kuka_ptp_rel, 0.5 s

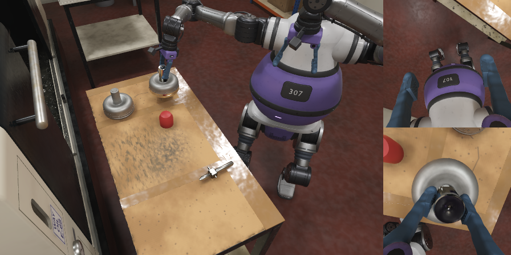R joints 99 118 -85 128 -98 93 -126, 266 -562 144, 19 -18 -96, -71 -71 0, 35. L joints 120 1 -74 77 -63 110 -94, 374 -51 373, 0 0 -100, 0 -100 0, 100. Torso joints 198. Camera 1155 -99 870, -63 -24 -74, -35 94 -1

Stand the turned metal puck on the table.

R: PTP_REL {A1 -0.67, A2 5.05, A3 -8.37, A4 2.45, A5 -5.42, A6 -7.48, A7 -1.24}
R: GRIP(24.8)
L: PTP_REL {A1 -0.18, A2 0.12, A3 -0.09, A4 0.32, A5 -0.08, A6 -0.19, A7 0.10}
SET_torso({t1 1.8})
